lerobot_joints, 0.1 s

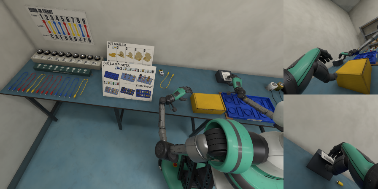R joints 50 26 -64 47 -85 -25 146, 742 -223 881, 78 5 -63, 62 5 78, 31, tips 15 24 124, 21 70 125, 4 70 125, -13 71 122, -28 73 109. L joints -2 32 4 95 126 -60 -76, 455 196 951, 29 -79 -53, -47 37 -80, 49, tips 15 -14 124, 21 -78 125, 4 -79 125, -12 -79 122, -28 -81 109. Torso joints 316. Base. Camera -142 527 1746, 58 2 -82, 10 -99 5
{"right_j1.pos": 50.3, "right_j2.pos": 25.6, "right_j3.pos": -64.0, "right_j4.pos": 46.8, "right_j5.pos": -84.8, "right_j6.pos": -25.0, "right_j7.pos": 145.9, "right_grip.pos": 33, "right_thumb_x.pos": 15.2, "right_thumb_y.pos": 23.6, "right_thumb_z.pos": 124.4, "right_index_x.pos": 21.0, "right_index_y.pos": 69.7, "right_index_z.pos": 125.2, "right_middle_x.pos": 4.2, "right_middle_y.pos": 70.2, "right_middle_z.pos": 124.9, "right_ring_x.pos": -12.6, "right_ring_y.pos": 71.0, "right_ring_z.pos": 121.9, "right_little_x.pos": -27.7, "right_little_y.pos": 72.6, "right_little_z.pos": 109.4, "left_j1.pos": -1.9, "left_j2.pos": 31.9, "left_j3.pos": 3.5, "left_j4.pos": 94.5, "left_j5.pos": 125.5, "left_j6.pos": -59.7, "left_j7.pos": -75.9, "left_grip.pos": 51, "left_thumb_x.pos": 14.6, "left_thumb_y.pos": -14.3, "left_thumb_z.pos": 124.1, "left_index_x.pos": 21.4, "left_index_y.pos": -78.3, "left_index_z.pos": 125.4, "left_middle_x.pos": 4.1, "left_middle_y.pos": -78.7, "left_middle_z.pos": 125.1, "left_ring_x.pos": -12.3, "left_ring_y.pos": -79.3, "left_ring_z.pos": 121.5, "left_little_x.pos": -27.7, "left_little_y.pos": -81.0, "left_little_z.pos": 108.8, "t1.pos": 316.3, "forward.pos": 0.0, "left.pos": 0.0, "turn_left.pos": 0.0}

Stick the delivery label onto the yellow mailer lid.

{"right_j1.pos": 51.0, "right_j2.pos": 25.1, "right_j3.pos": -64.4, "right_j4.pos": 45.5, "right_j5.pos": -85.6, "right_j6.pos": -24.9, "right_j7.pos": 147.2, "right_grip.pos": 33, "right_thumb_x.pos": 15.3, "right_thumb_y.pos": 23.3, "right_thumb_z.pos": 124.5, "right_index_x.pos": 21.0, "right_index_y.pos": 69.8, "right_index_z.pos": 125.0, "right_middle_x.pos": 4.3, "right_middle_y.pos": 70.2, "right_middle_z.pos": 124.9, "right_ring_x.pos": -12.7, "right_ring_y.pos": 70.9, "right_ring_z.pos": 122.0, "right_little_x.pos": -27.6, "right_little_y.pos": 72.9, "right_little_z.pos": 109.3, "left_j1.pos": -1.9, "left_j2.pos": 31.9, "left_j3.pos": 3.5, "left_j4.pos": 94.6, "left_j5.pos": 125.5, "left_j6.pos": -59.7, "left_j7.pos": -75.9, "left_grip.pos": 51, "left_thumb_x.pos": 14.6, "left_thumb_y.pos": -13.9, "left_thumb_z.pos": 124.1, "left_index_x.pos": 21.4, "left_index_y.pos": -78.5, "left_index_z.pos": 125.4, "left_middle_x.pos": 4.1, "left_middle_y.pos": -78.6, "left_middle_z.pos": 125.0, "left_ring_x.pos": -12.2, "left_ring_y.pos": -78.9, "left_ring_z.pos": 121.5, "left_little_x.pos": -27.6, "left_little_y.pos": -81.2, "left_little_z.pos": 108.8, "t1.pos": 316.3, "forward.pos": 0.0, "left.pos": 0.0, "turn_left.pos": 0.0}
